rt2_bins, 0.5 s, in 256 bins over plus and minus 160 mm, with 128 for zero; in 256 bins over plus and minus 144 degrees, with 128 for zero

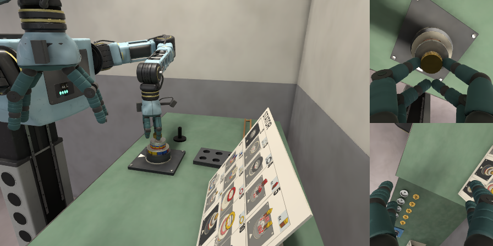R 341 -304 321, 0 0 -100, 88 47 0, 112, tips 19 -66 131, 19 66 131, -19 66 131, -19 -66 131. L 331 112 111, 0 0 -100, 49 -87 0, 30, tips 19 23 130, 19 -23 131, -19 -8 126, -19 8 126. Base. Camera 640 -625 451, -23 91 -35, 97 25 0

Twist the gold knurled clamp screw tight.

0 128 128 128 128 128 128 0 128 128 128 128 128 128 128 128 128 128 128 128 143 123 128 128 128 183 171 128 130 129 128 126 128 128 116 132 128 140 132 128 128 128
